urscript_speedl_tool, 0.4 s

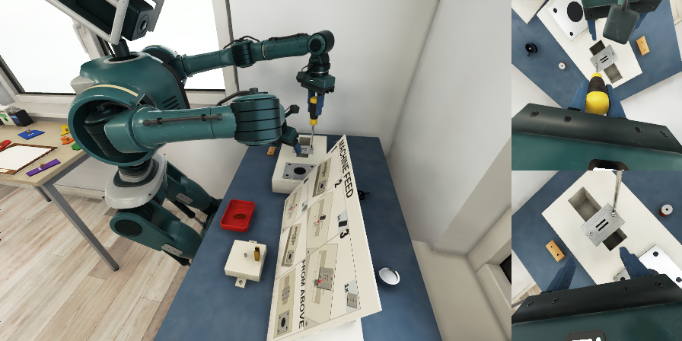R 89 478 739, 33 86 38, 75 0 -67, 80. L 183 350 772, 0 100 0, -49 0 87, 29. Base. Camera 577, -4 62 79, 100 7 0

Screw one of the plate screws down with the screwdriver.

speedl(in_tool([0.000, 0.000, 0.000, 0.00, 0.00, 0.00]), a=5) # right
rq_move(69) # right
speedl(in_tool([0.001, -0.003, 0.000, 0.01, 0.00, -2.20]), a=5) # left
rq_move(255) # left
set_base([0.000, 0.000, 0.000])
